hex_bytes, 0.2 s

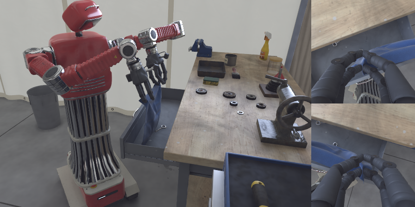R -28 468 983, 34 94 2, 7 0 -100, 0, tips 18 -4 147, 18 6 148, -18 6 148, -18 -10 148. L 30 466 1175, 28 94 -20, -58 0 -81, 0, tips 18 4 148, 18 -6 149, -18 -8 147, -18 6 147. Camera 744, 0 45 89, 100 -1 0

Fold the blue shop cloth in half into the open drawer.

7777CB7AC800800800FFF80080080080080080080080080080080080075F8487AE800800800FEF800800800800800800800800800800800800
